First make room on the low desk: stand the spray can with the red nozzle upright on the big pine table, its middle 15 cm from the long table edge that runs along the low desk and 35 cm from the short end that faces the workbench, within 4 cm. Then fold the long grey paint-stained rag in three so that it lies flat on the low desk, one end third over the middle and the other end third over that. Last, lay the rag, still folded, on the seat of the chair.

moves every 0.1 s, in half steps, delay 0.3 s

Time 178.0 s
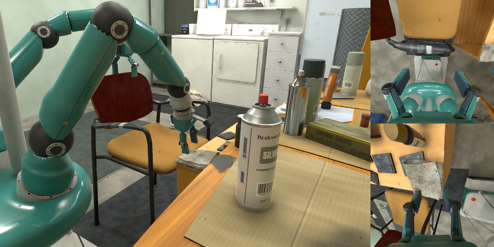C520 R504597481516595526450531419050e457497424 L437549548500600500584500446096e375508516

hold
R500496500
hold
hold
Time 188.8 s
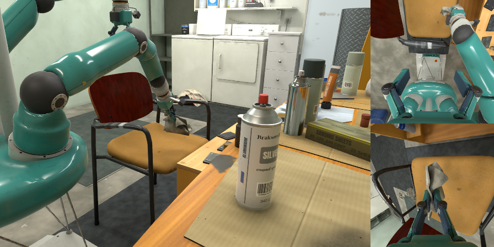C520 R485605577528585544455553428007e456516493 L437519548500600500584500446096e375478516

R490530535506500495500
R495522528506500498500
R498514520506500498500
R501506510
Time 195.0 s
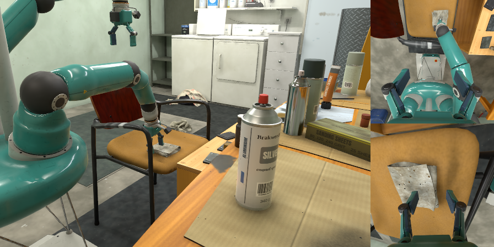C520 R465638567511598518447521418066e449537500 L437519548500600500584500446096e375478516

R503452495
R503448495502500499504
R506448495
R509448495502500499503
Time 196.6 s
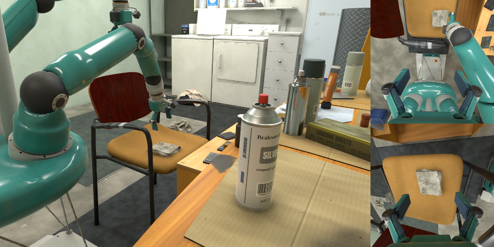C520 R475606560514596522448526419096e456508489 L437519548500600500584500446096e375478516

hold
hold
hold
hold
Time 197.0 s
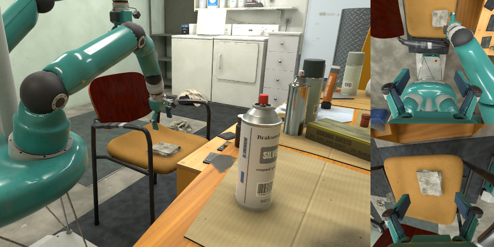C520 R475606560514596522448526419096e456508489 L437519548500600500584500446096e375478516

hold
hold
R500496500
hold
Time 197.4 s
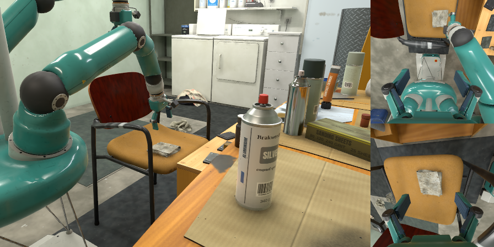C520 R475606560514596522448526419096e456508489 L437519548500600500584500446096e375478516

done
